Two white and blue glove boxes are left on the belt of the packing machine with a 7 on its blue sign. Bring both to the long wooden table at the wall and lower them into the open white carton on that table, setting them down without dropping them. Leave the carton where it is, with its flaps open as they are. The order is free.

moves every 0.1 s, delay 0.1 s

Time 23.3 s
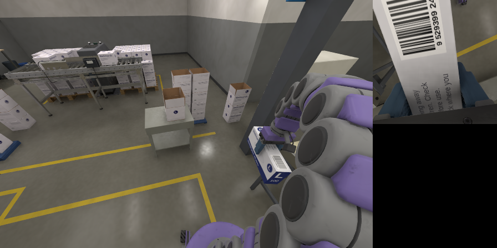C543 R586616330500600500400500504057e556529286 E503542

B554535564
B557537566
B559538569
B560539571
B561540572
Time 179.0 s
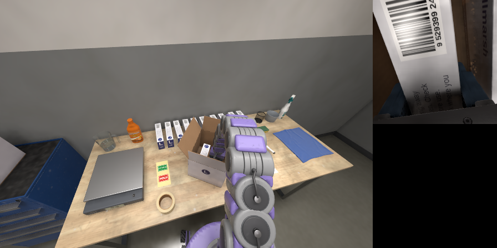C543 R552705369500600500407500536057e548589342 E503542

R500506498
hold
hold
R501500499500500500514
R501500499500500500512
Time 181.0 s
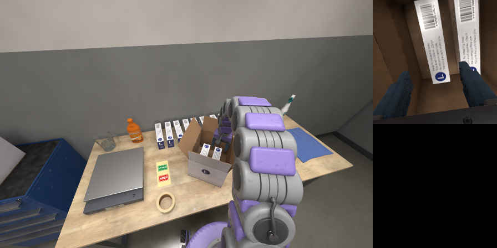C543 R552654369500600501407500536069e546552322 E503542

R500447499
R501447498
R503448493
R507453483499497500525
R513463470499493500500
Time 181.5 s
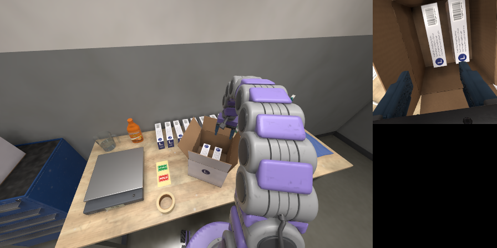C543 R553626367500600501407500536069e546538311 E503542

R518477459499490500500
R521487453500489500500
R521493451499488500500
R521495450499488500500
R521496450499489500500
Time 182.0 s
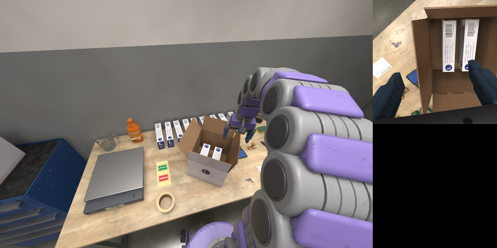C543 R563617345500600501402500517094e553530289 E503542

R522496449499489500500
R516496461499492500500
R508497481499496500500
hold
hold
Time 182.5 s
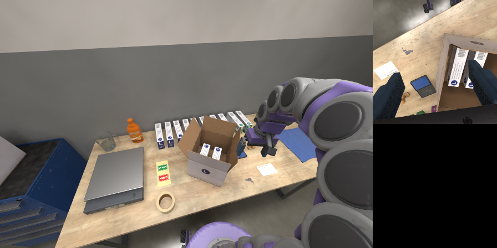C542 R570616328500600501400500504094e558528276 E503542

hold
hold
hold
hold
hold
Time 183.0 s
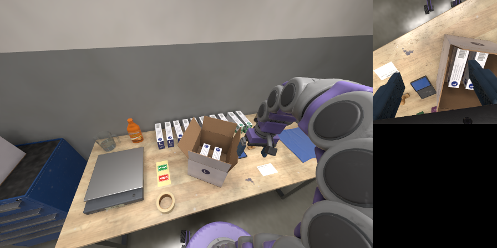C543 R570616328500600500400500504094e558528275 E503542

hold
hold
hold
hold
hold
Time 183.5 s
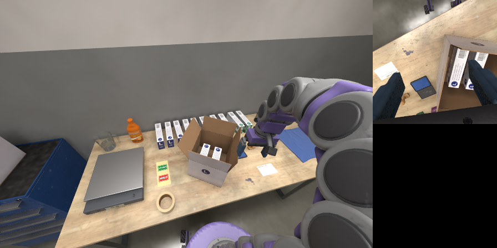C543 R571616328500600500400500504094e558528275 E503542

done
